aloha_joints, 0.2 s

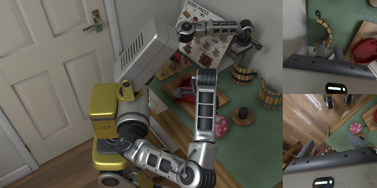R joints 120 43 -71 111 -52 115 -99, 301 -160 371, 0 0 -100, 0 100 0, 110. L joints 103 36 -117 40 -69 86 123, 584 399 151, 0 0 -100, -85 -53 0, 28. Torso joints 330. Base. Camera 166 -804 1198, -7 69 -72, 100 1 -9
[1.799, 0.634, -2.034, 0.701, -1.205, 1.507, 2.146, 0.25, 2.100, 0.745, -1.246, 1.940, -0.900, 2.011, -1.725, 1.00, 0.330, 0.000, 0.000, 0.000]

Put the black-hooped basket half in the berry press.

[1.796, 0.638, -2.034, 0.710, -1.208, 1.500, 2.150, 0.25, 2.100, 0.745, -1.246, 1.939, -0.900, 2.011, -1.725, 1.00, 0.330, 0.000, 0.000, 0.000]
